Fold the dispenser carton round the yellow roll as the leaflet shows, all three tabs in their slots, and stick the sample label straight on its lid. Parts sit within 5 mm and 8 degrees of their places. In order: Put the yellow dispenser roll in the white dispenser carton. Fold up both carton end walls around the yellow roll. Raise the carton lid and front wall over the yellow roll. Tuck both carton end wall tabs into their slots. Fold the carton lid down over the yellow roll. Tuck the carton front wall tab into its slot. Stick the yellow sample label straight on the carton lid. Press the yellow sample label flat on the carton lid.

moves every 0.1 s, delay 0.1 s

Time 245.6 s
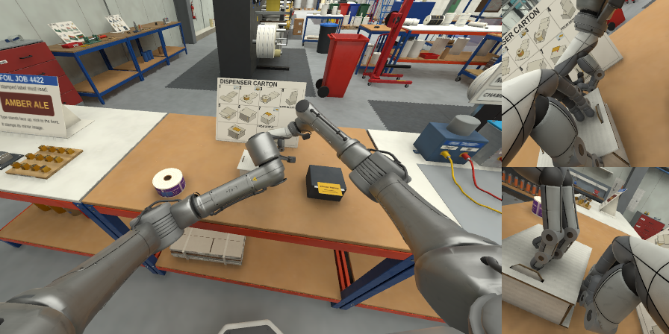C544 R518634409471594482405475521000t522547587i521541630m507547580r489544571e581588333 L516625386503598518489518402056t510499633i526429636m506425636r490444629e441612310

Ri501496498
Ri500497499
Ri499500500
Ri499502501
Ri499500499
R499500500
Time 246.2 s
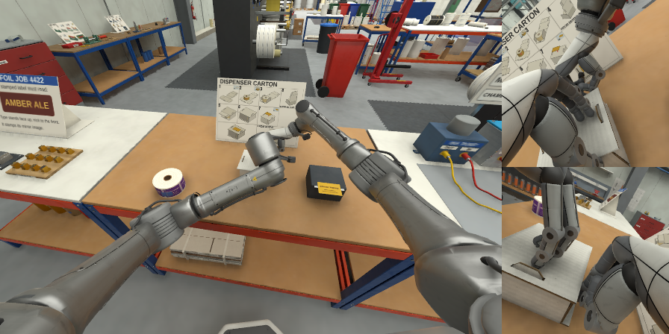C544 R518634409471594482405475521000t522547587i520542631m507547580r489544571e581588333 L516625386503598518489518402056t510499633i526429636m506425636r490444629e441612310

R500500502i499501500
R500499504i498503502
R500498505i498505503
R500496506i499505502
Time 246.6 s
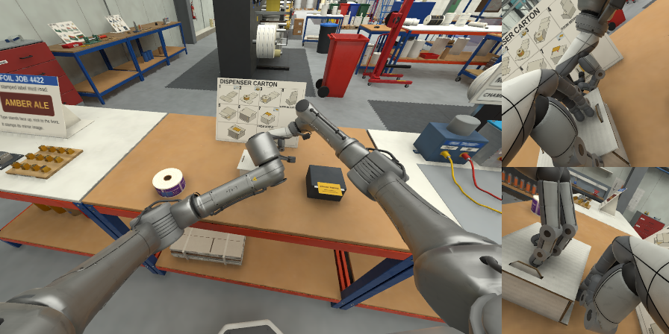C544 R518634410471594481406475521000t522547587i520544631m507547580r489544571e580587333 L516625386503598518490518402056t511499633i526428636m506425636r490444629e441612310

R500495507i499504502
R500496505 L498504500e497498502
R500496503 L497503499e495494504
Ri500502501 L498500499e494492506
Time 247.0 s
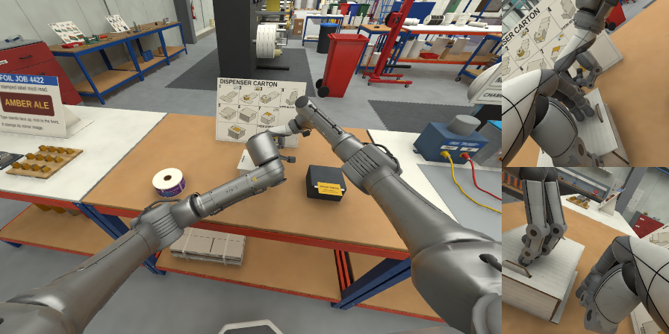C544 R519633413471594481406475521000t522547587i519550634m507547580r489544571e576583335 L516625386503598518490518402056t511499633i526428636m506425636r490444629e440611310

L498497498i499501499m500503500
L498494497i498501499e497493505
L498491497i498501499
L499493497i499500500
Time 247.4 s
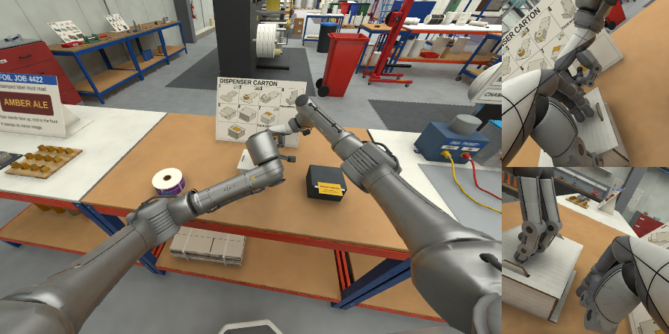C544 R519633413471594481405475521000t522547587i519552635m507547580r489544571e575583335 L516624385502598518490518402052t511496633i525428635m506427636r490444629e438609311

Li501500500
hold
hold
L499499499
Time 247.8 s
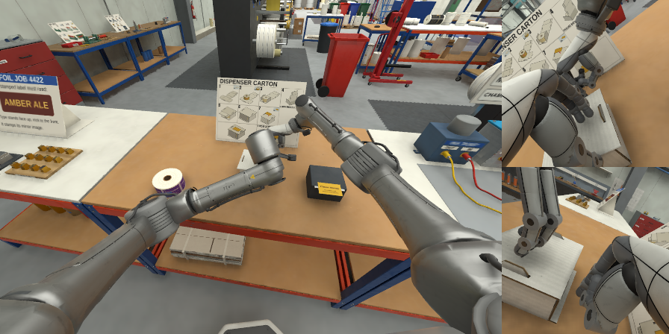C544 R519633413471594482405475521000t522547587i519552635m507547580r489544571e575583335 L516623384502598518490518402051t511496633i525428635m506428636r490444629e438608312

hold
R499498496
L499498498
hold
hold
